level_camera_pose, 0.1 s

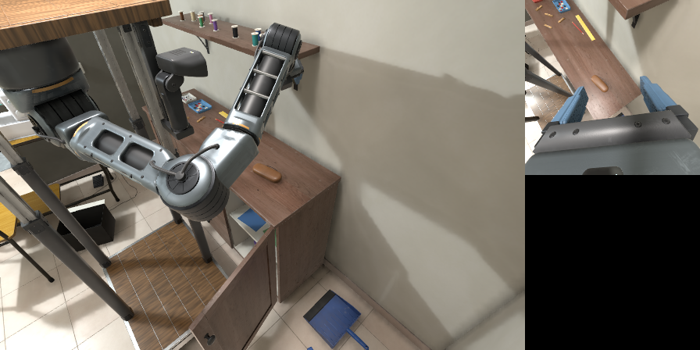R 35 335 770, 1 71 71, 95 -23 22, 94. Camera 1650, -4 67 74, 100 5 0
R509584443501571571595477522094

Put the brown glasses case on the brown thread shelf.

R514592446507560580596476510094
